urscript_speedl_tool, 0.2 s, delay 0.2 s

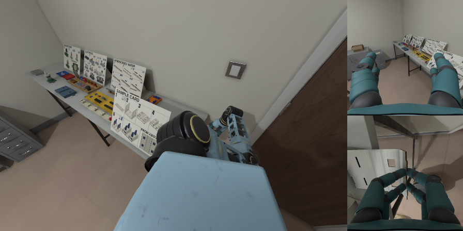R 259 625 487, -26 95 18, 79 32 -53, 0, tips 19 -5 128, 19 8 130, -19 8 131, -19 -5 129. L -421 125 -150, -48 7 88, 88 6 47, 112, tips 19 66 131, 19 -66 131, -19 -66 131, -19 66 131. Base. Head -80 44. Camera 642, 0 69 72, 100 0 0

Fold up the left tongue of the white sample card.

speedl(in_tool([0.001, -0.026, -0.006, -1.05, 0.01, -0.01]), a=5) # right
rq_move(255) # right
set_thumb([0.000, 0.000, 0.000]) # right
set_index([0.000, 0.000, 0.000]) # right
set_middle([0.000, 0.000, 0.000]) # right
set_ring([0.000, 0.000, 0.000]) # right
speedl(in_tool([0.000, 0.000, 0.000, 0.00, 0.00, 0.00]), a=5) # left
rq_move(0) # left
set_thumb([0.000, 0.000, 0.000]) # left
set_index([0.000, 0.000, 0.000]) # left
set_middle([0.000, 0.000, 0.000]) # left
set_ring([0.000, 0.000, 0.000]) # left
set_base([0.000, 0.000, 0.00])
set_head([0.00, 0.00])
